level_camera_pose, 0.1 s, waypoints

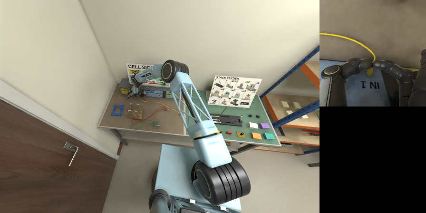R -220 968 764, -11 99 8, -99 -10 -4, 1, tips 0 -15 157, 30 116 164, 0 10 159, -30 117 164. Camera 1009, 0 84 55, 100 0 0
R445742441489599508401490496001t500500500i500500500m500500500r500500500

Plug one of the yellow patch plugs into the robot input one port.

R446742444489599508401489496000t500503499m500496498
